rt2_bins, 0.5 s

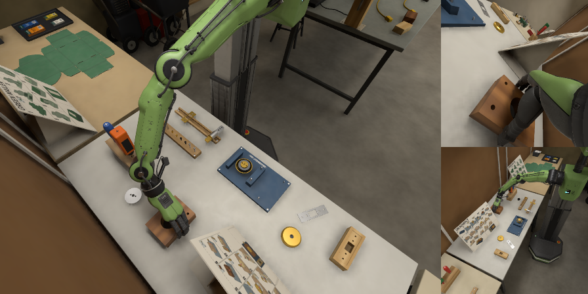R 107 -713 40, 0 -21 -98, 100 -9 2, 96, tips 16 -17 121, 20 108 123, 4 108 124, -13 106 121. Base. Camera 355 -794 806, -31 45 -84, 82 57 1

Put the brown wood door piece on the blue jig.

0 128 128 127 130 131 128 0 129 130 129 128 126 130 128 128 128 128 127 128 128 128 128
